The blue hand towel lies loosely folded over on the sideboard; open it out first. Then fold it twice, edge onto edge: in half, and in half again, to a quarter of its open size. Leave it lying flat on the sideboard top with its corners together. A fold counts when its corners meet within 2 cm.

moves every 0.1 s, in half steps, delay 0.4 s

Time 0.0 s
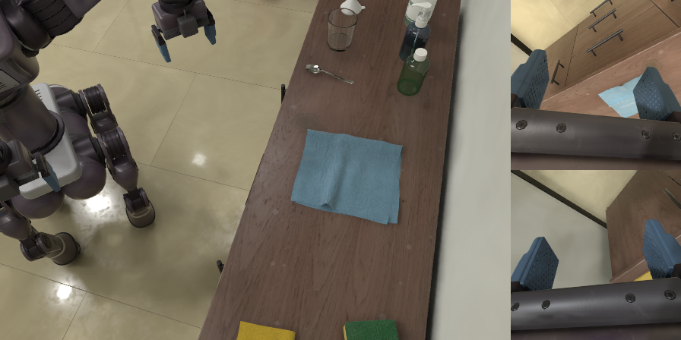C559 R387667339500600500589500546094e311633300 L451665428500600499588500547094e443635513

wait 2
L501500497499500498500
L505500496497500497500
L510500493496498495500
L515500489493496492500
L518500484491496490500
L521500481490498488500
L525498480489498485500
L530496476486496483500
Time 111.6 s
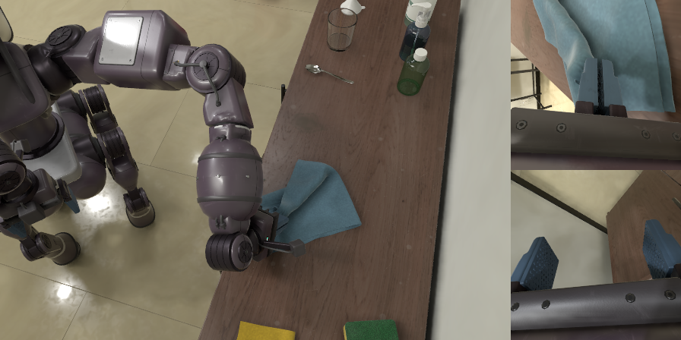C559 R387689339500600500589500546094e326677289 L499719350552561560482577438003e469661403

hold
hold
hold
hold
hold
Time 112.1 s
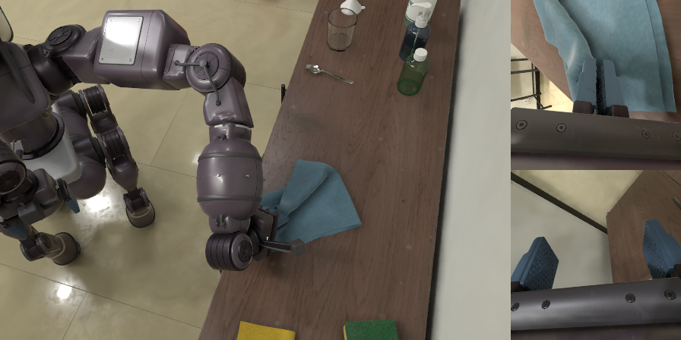C559 R387689339500600500589500546094e326677289 L499718350552561560482577438020e469661403

hold
hold
L499500496
L490488482
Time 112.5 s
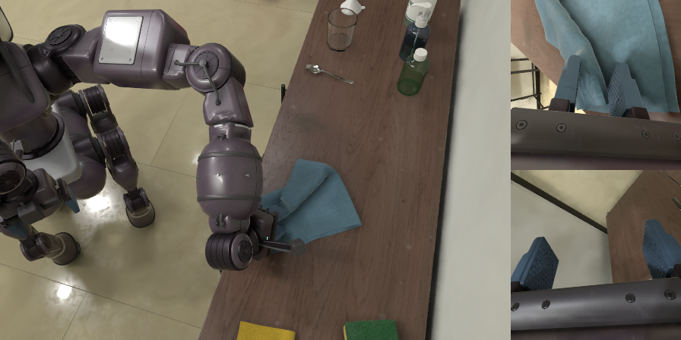C559 R387689339500600500589500546094e326677289 L499718350552561560482577439033e469661403

L481474472497498499500
L488470487490494495500
L505474517481488491500
L521480540474484489500
R500500500 L525482547469482489500
L525482549469482487500
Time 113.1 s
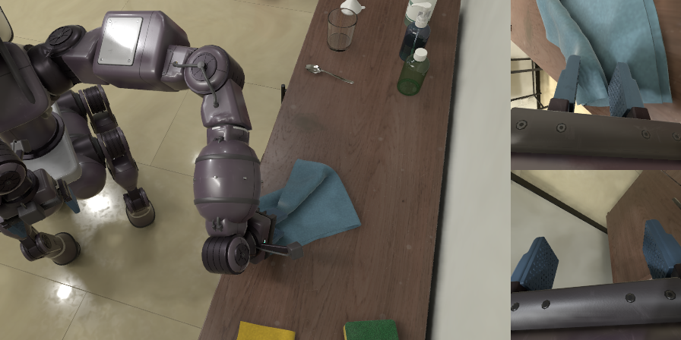C559 R387689339500600500589500546094e326677289 L496715347552561560483576437034e468659402

L525482549469482487500
R500500500 L525482549471484488500
L527482548471484488500
L528482550471482488500
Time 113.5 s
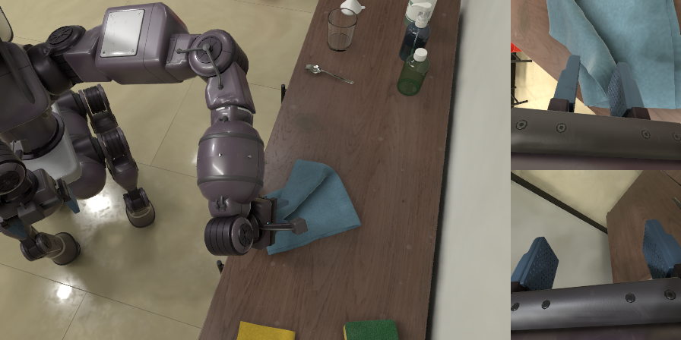C559 R386689339500600500589500546094e326677289 L500711354550568553496563423034e472657415

L525482549469482489500
L525482549471482486500
L525482549471482486500
L527480548471482488500
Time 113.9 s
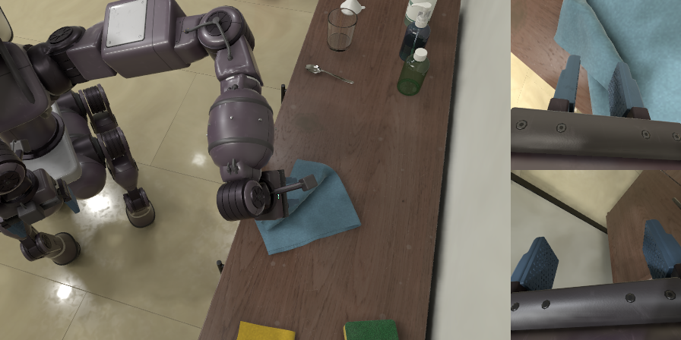C559 R387689339500600500589500546094e326677289 L506707364551574544511545411034e474657430

L527480548469482489500
L527480548469482487500
L524484545473484487500
L515490529483490493500
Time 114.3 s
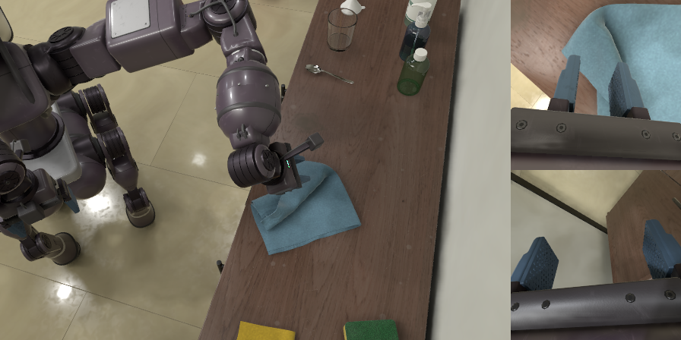C559 R387689339500600500589500546094e326677289 L511703373552577536525526407034e475658442

L505496511
hold
hold
L496534514500494500508e497498505
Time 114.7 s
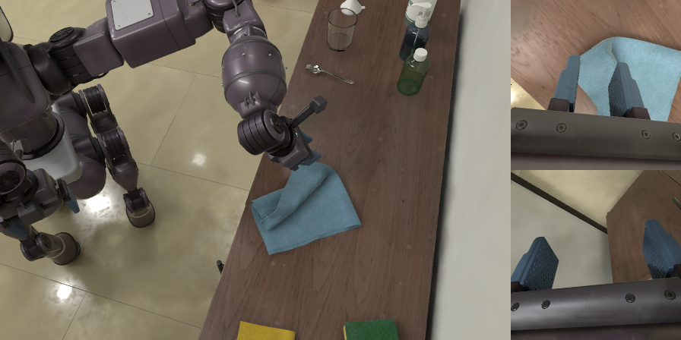C559 R387689339500600500589500546094e325677289 L517699384555580525539501408034e473661457

L489570526499488498500e496498514
L488590535499486498500
L489582531498488501500
L491560519498492501500
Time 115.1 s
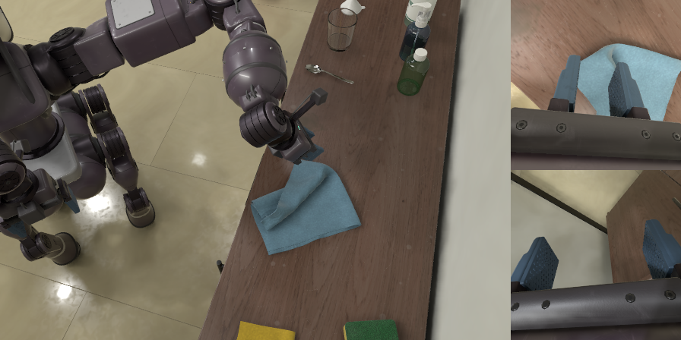C559 R387689339500600500589500546094e326677289 L517699385555580524539500408034e473661458

L495538510
L499526503
L501522502
L500514500
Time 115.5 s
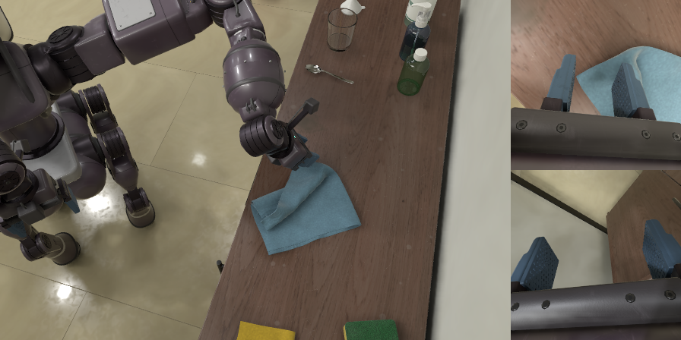C559 R387689339500600500589500546094e325677289 L515714390554580528547499412042e473662460

hold
hold
hold
hold
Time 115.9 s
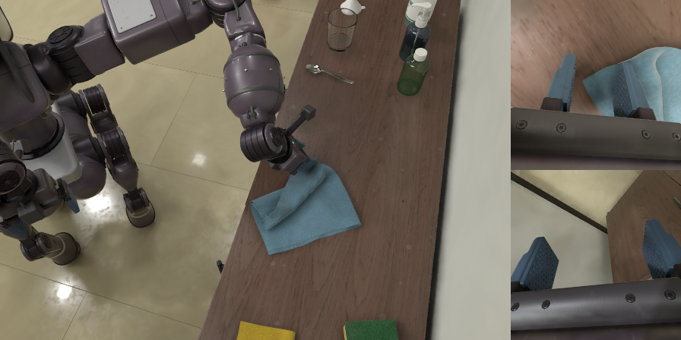C559 R387689339500600500589500546094e325677289 L514721391553580529549499413042e473662460

L502504499503500501497
hold
L500504500
L500504500500502500497
hold
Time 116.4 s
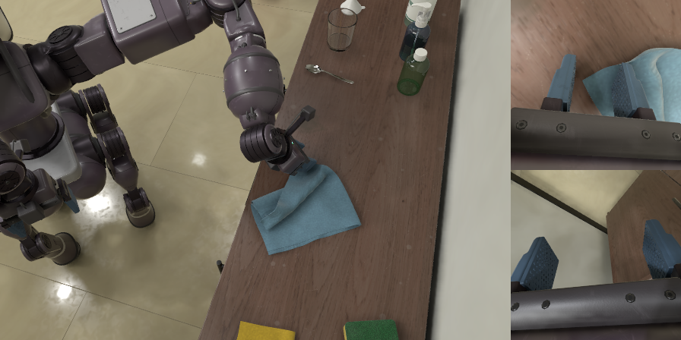C559 R386689339500600500589500546094e325677289 L514721391553580528549498413042e473662460

L501504502501500502497
hold
L501504502503500501497
hold
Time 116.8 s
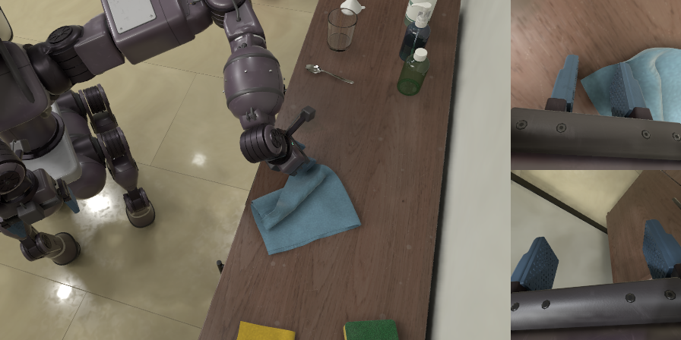C559 R386689339500600500589500546094e325677289 L514721391554579528548498412037e473662460

L501504502502500499497
hold
L501504502501500502497
hold
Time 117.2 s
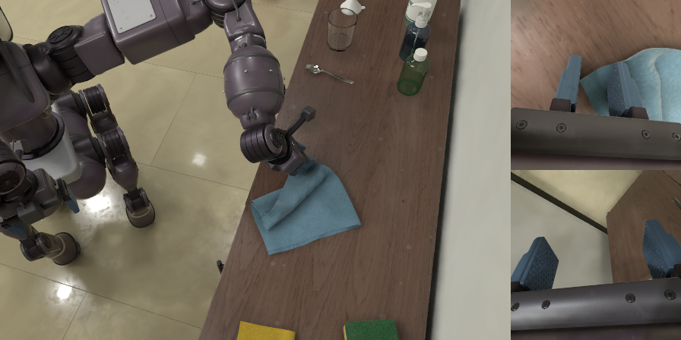C559 R386689339500600500589500546094e325677289 L514721391553580528548499412032e473662459

L501504502501500502497
hold
L501504502502500499497
hold
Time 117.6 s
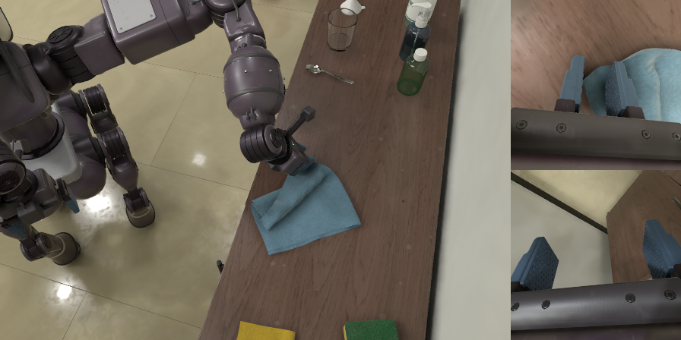C559 R386689339500600500589500546094e325677289 L514721391553580528548499412026e473662460

L501504502502500499497
hold
L501504502501500502497
hold
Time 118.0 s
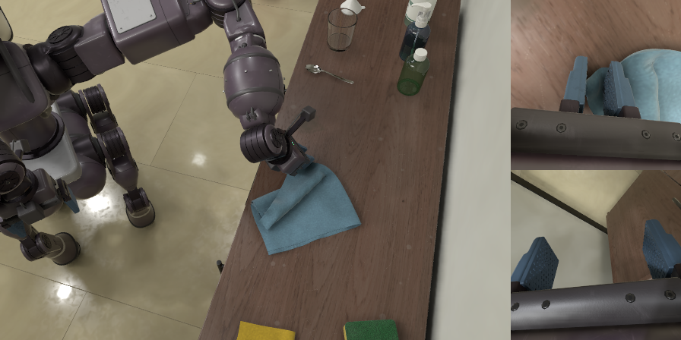C559 R386689339500600500589500546094e325677289 L514721391554579528548498412021e473662459

L501504502501500502497
hold
L501504502502500499497
hold
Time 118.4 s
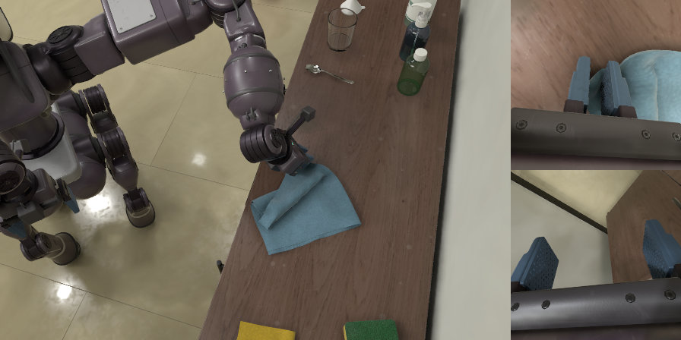C559 R386689339500600500589500546094e325677289 L514721391553580528548498412016e473662460

L501504502503500501497
hold
L501504502500500500497
L501504502500500500500
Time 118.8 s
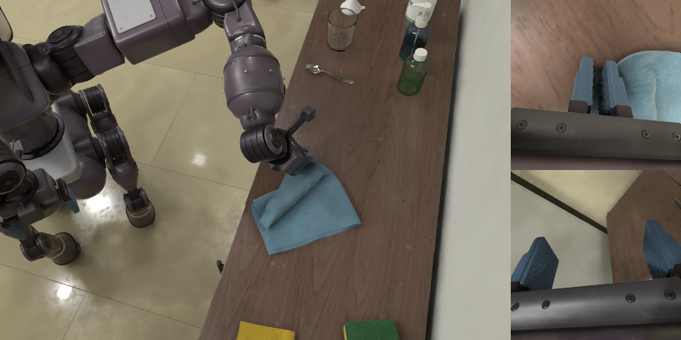C559 R386689339500600500589500546094e325677289 L514721391554579528548498412011e473662460

hold
hold
hold
L515468487512510505507
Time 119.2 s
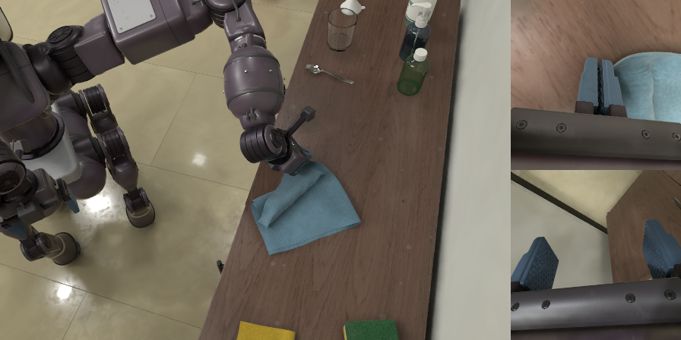C559 R386689339500600500589500546094e325677289 L514721391553580528548499413003e473662460

L527434473523520507500
L536416462528526508500
L536422460530526508500
L538436455530524508500
L540448448528524508500
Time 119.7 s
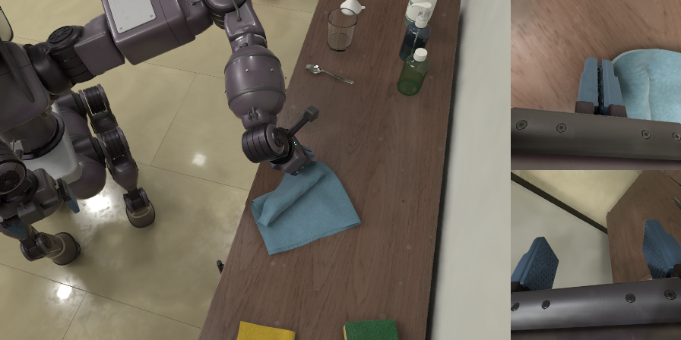C559 R387689339500600500589500546094e325677289 L516717390553579530544504410003e473662459

L543460443528524508500
L539470444526522509500e499492421
L524484463516514505500
L510496486
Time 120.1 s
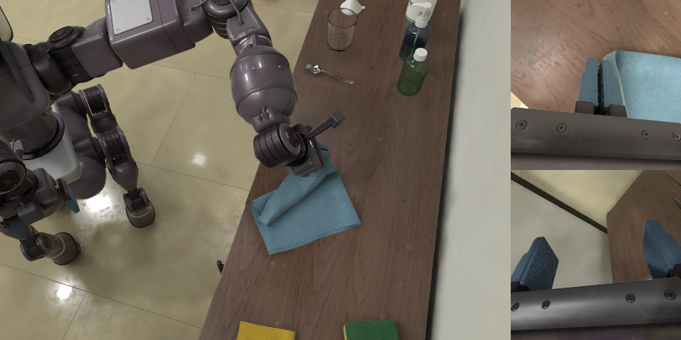C559 R387689339500600500589500546094e325677289 L524702381555576536527525407003e474659448

hold
hold
hold
hold
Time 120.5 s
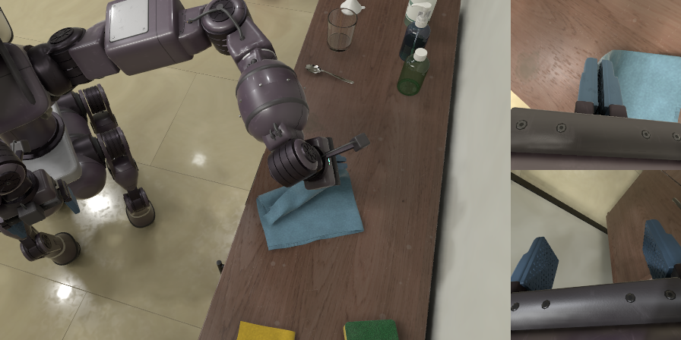C559 R387689339500600500589500546094e326677289 L530697372556573540513540409003e475657434

L501502502
hold
hold
L500502500
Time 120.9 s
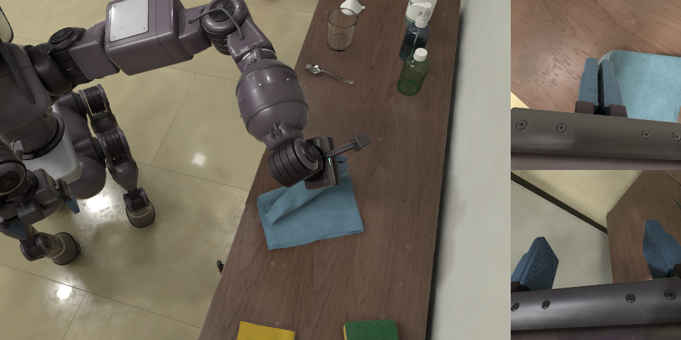C559 R387689339500600500589500546094e326677289 L530697372556573540513539409003e475657434

hold
hold
hold
hold
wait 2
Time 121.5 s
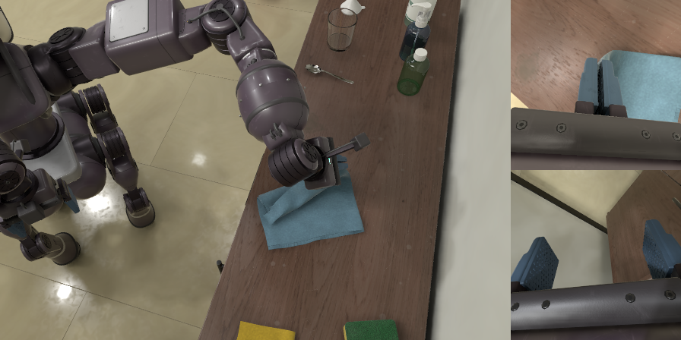C559 R387689339500600500589500546094e326677289 L530698372556573540513539409003e475657434

L512506479509512503500
L522512457519522507500
L527516446524526509500
L526518448522524510500
L521522454519522507500
L518526457516520505500e492516446
L517530459514518506500
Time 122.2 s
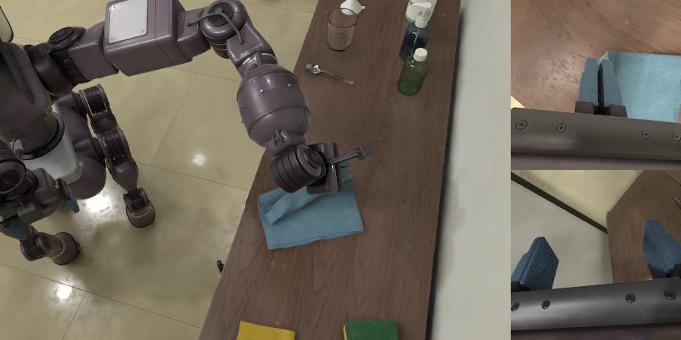C559 R387689339500600500589500546094e326677289 L533699366558571540503547412003e474657425

L515532462514516506500
L512532465511514503500
L510532470509512501500
L508532479507510502500
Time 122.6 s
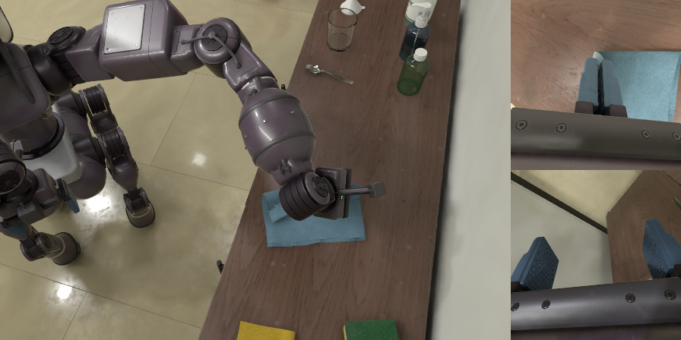C559 R387689339500600500589500546094e325677289 L538704357560569541488558420003e472659413

L506532479507510502500
L506534477507510502500
L506530479504508501500
L505518488503506501500
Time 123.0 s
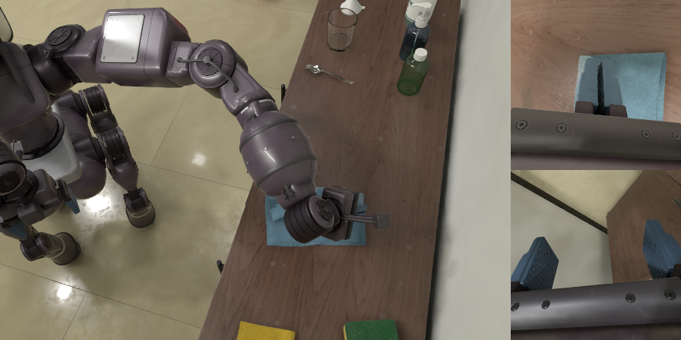C559 R387689339500600500589500546094e326677289 L540711350562567541479564426003e469663404

hold
L500500500500500500500
hold
hold
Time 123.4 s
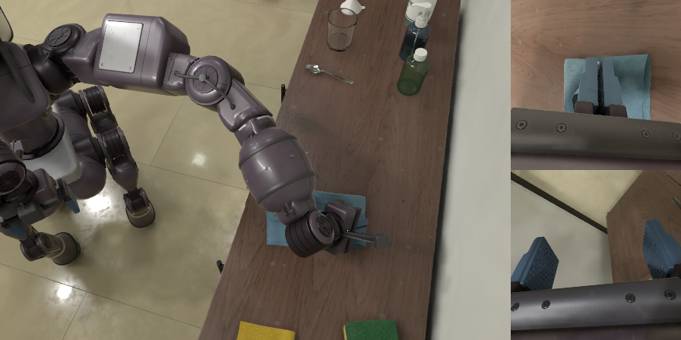C559 R387689339500600500589500546094e326677289 L541717346564566540475567430003e468666399

hold
hold
L501498489500510500500
L502496479500520500500
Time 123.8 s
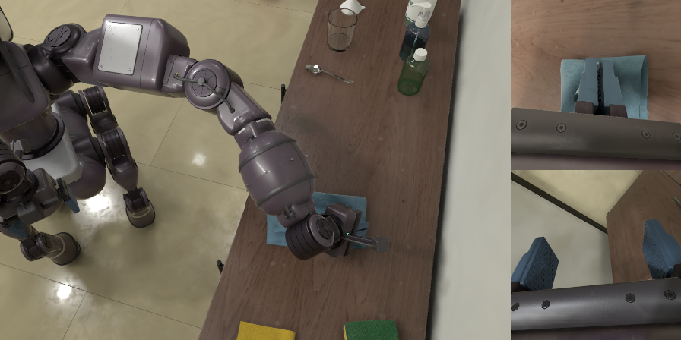C559 R387689339500600500589500546094e325677289 L541718346564566540474567431003e467666399

L501498475500524500500
L501502475500524500500
L501508475500524500500
L501510477500520500500
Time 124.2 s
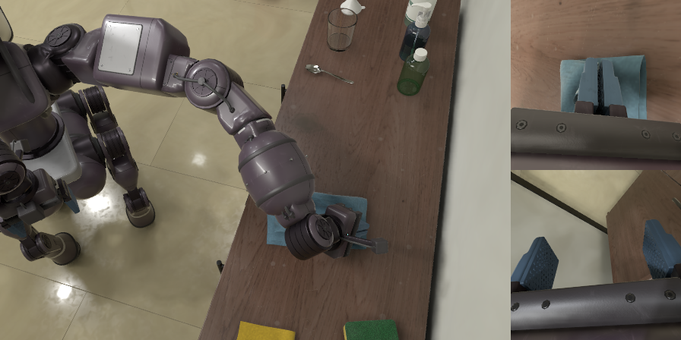C559 R387689339500600500589500546094e325677289 L541717344566566535469567432003e468665399

L502508485500512500500
L500504494500506500500
Le504506505
hold
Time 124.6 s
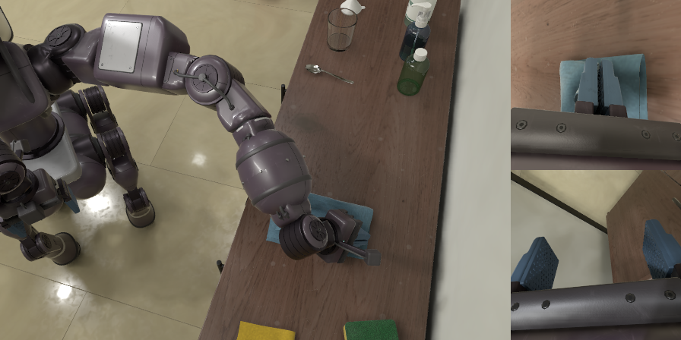C559 R387689339500600500589500546094e325677289 L541718339571566524459567438003e468665400

L501500502
hold
hold
hold
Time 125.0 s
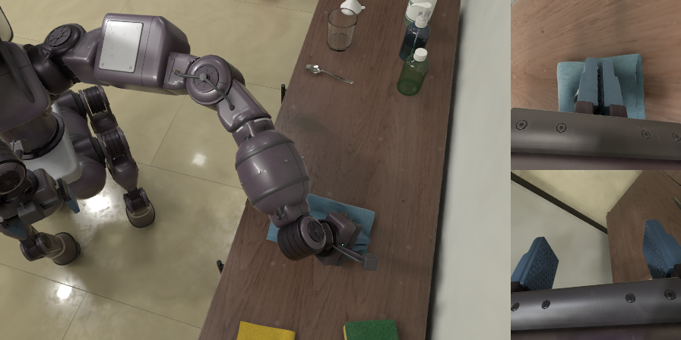C559 R387689339500600500589500546094e326677289 L541719338572566522457567439003e468666401

hold
L499498498
hold
hold
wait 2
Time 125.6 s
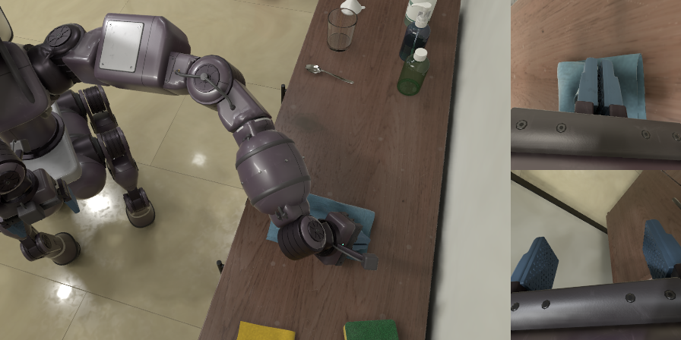C559 R387689339500600500589500546094e326677289 L542719338572566522458567439003e468666401

L500500500500500500527
hold
hold
hold
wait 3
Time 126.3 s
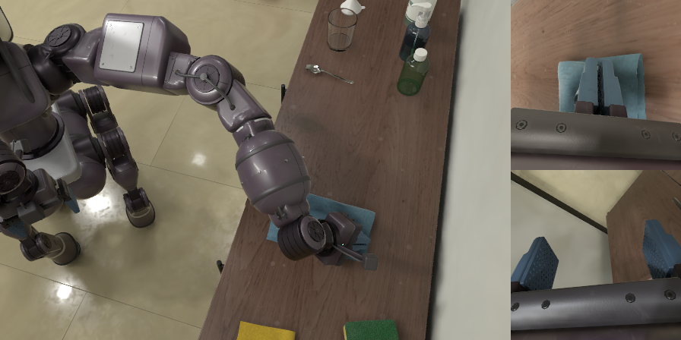C559 R387689339500600500589500546094e326677289 L541718338572566522458567439007e468665401

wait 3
L497496499
L483482493
L469468487498498501500
L474466496488496502500
L486472509473492502500
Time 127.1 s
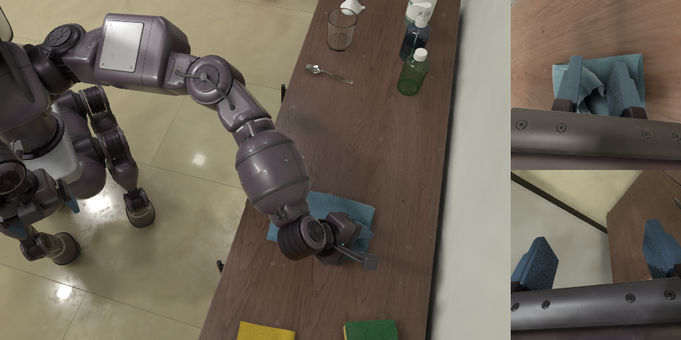C559 R387689339500600500589500546094e326677289 L541718338572566522457567439030e468665401

L498476521465490502500
R500500500 L499476523463488503500
L501476523463488503500
L503478524466488504500
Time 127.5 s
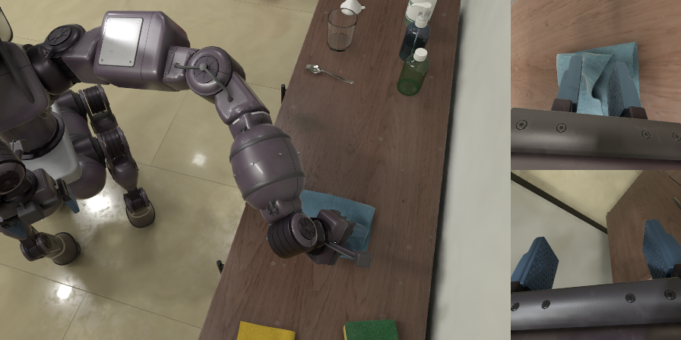C559 R386689339500600500589500546094e326677289 L537712337571567520458563435030e469662403

L503478524463490503500
L501476523463488503500
L501476525463488503500
L501476523463488503500
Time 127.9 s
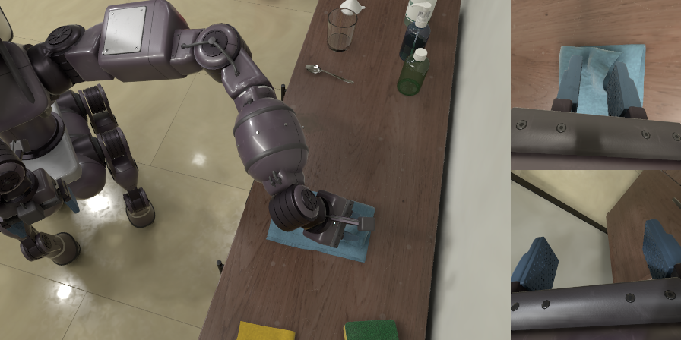C559 R387689339500600500589500546094e326677289 L537707342568573506464540416030e473658418

L503476524463490503500
L503476522467490502500
L500486515480494502500
L499494504492498500500
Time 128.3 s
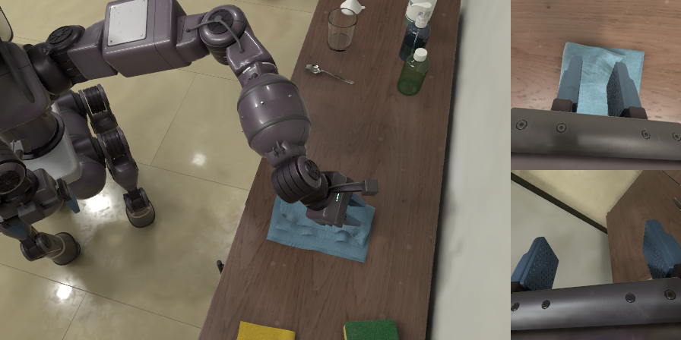C559 R387689339500600500589500546094e326677289 L537702346567574494470519406030e474658427

hold
hold
L479522500505500511540
L458542500510502520540
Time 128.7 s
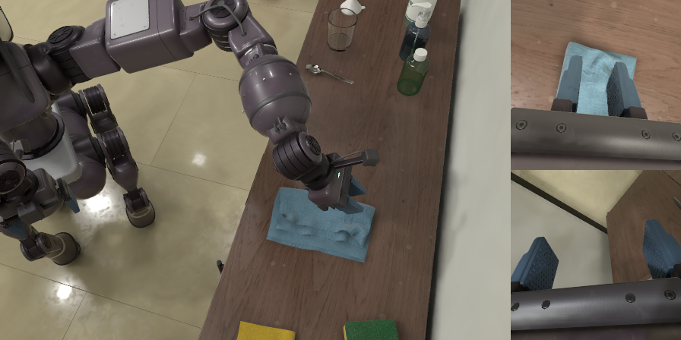C559 R387689339500600500589500546094e326677289 L537698350566573483475500403030e475658437

L446554500513504523540
L448552501513504523540
L452548500513504521540
L462542499510504518540
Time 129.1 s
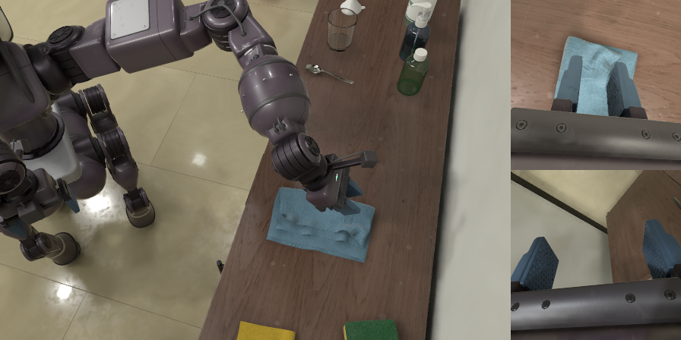C559 R387689339500600500589500546094e326677289 L533702350561578485475502403030e475658437

L477536501505502511534
L492530502
L498526501
L500526500e501510496
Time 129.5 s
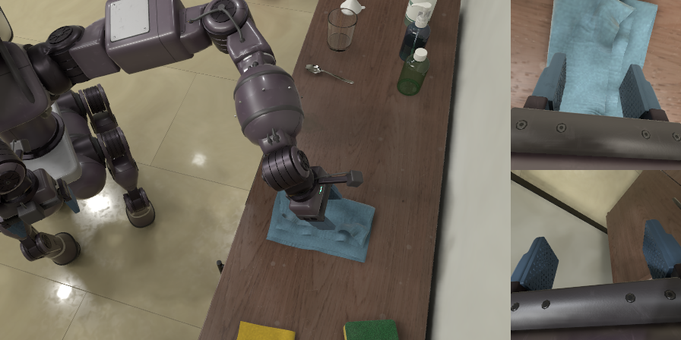C559 R387689339500600500589500546094e326677289 L524711350550586490472506404067e475658436

L500526500e501512497
L501524502
L500514500
hold
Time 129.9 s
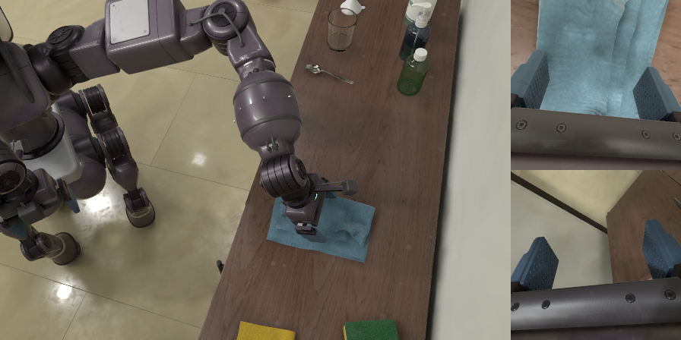C559 R387689339500600500589500546094e326677289 L522718350547588492471507405094e475659434

hold
hold
L498506492504500499490
L497506484504500499490
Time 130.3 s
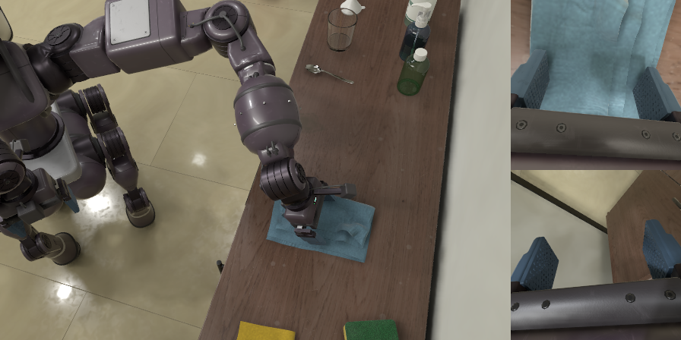C559 R386689339500600500589500546094e325677289 L522720350547588491471506404093e475660434

L495506478504500499490
L496508480506500498500
L497506490506500498478
hold
hold
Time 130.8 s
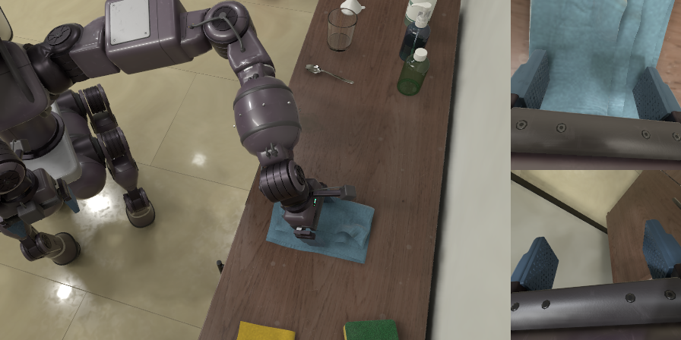C559 R386689339500600500589500546094e325677289 L522720348547588491471506405089e475660431

hold
hold
hold
L503482501
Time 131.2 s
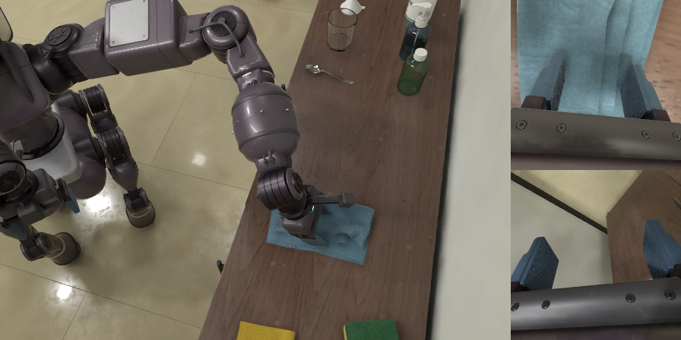C559 R387689339500600500589500546094e325677289 L521720346548587492471507405061e475660430

L499460504
L489456518500500500500
L474470537498500501500
L463488555496500501500
L457498564496500501500
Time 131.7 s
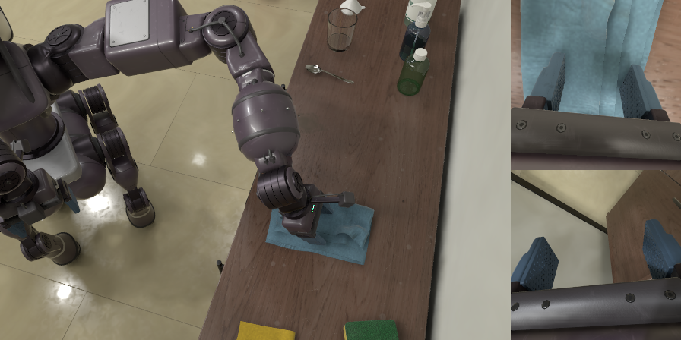C559 R387689339500600500589500546094e326677289 L521717346548587493471508405061e475659431

L457506564496500501500
L463512555497500503500
L477526534
L491534513
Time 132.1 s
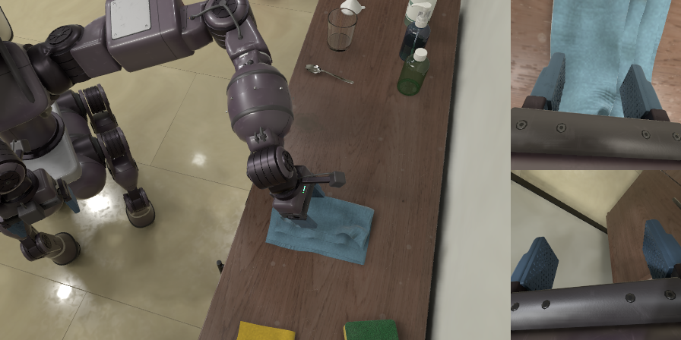C559 R387689339500600500589500546094e325677289 L515713354548587491471506405061e475659439

L498536501500500500500
L501530502
L500516500
L500506500
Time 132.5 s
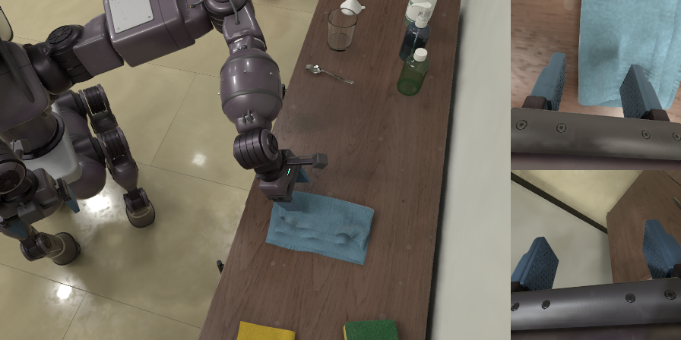C559 R387689339500600500589500546094e325677289 L509717364547588489471504405061e474660452

hold
hold
L498504494508500498476
L496502489513500496500
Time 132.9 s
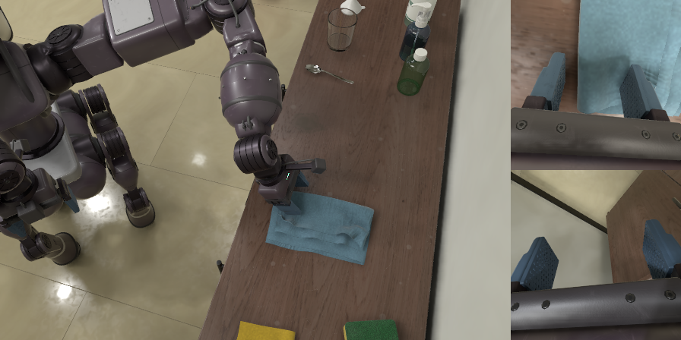C559 R387689339500600500589500546094e325677289 L509720364547588489471504404061e474660452

L495502483518500497500
L497504484518500497500
L497504490
L499504498506500498500
hold
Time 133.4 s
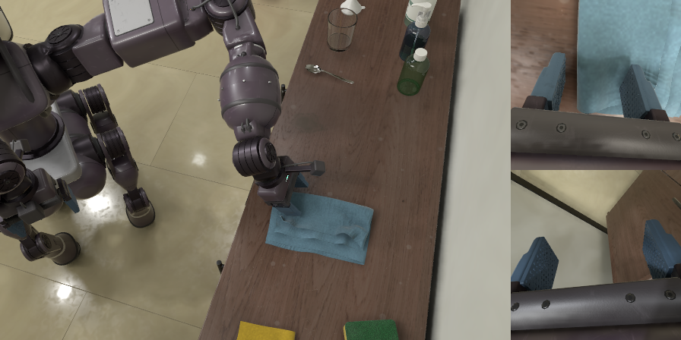C559 R386689339500600500589500546094e325677289 L508720362549587493471509405061e475660447

hold
hold
hold
L501506497504500499490
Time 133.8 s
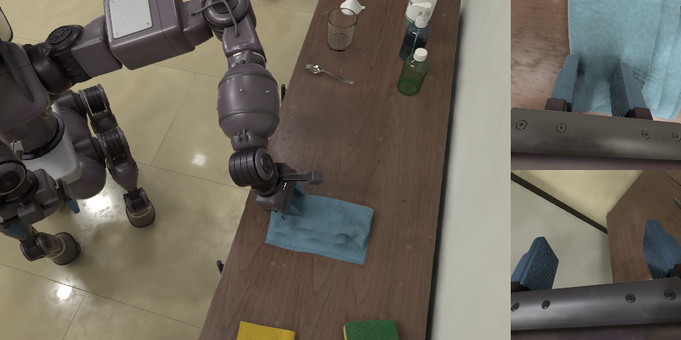C559 R387689339500600500589500546094e325677289 L508720361550587498471515405037e475659444

L500506494504500499490
L498506492504500499490
L498508492
L498506494502500499493
hold
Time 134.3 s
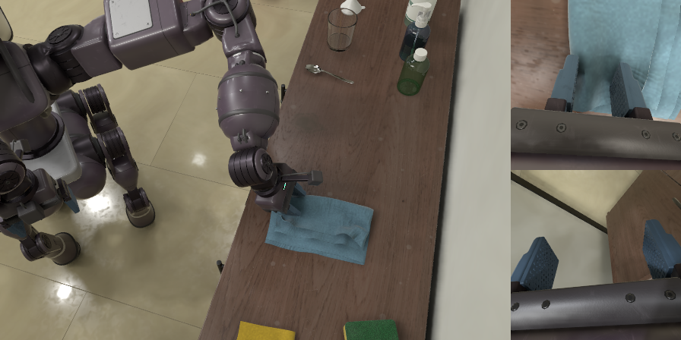C559 R386689339500600500589500546094e325677289 L508720360550587499471516406037e475659444

hold
hold
hold
hold
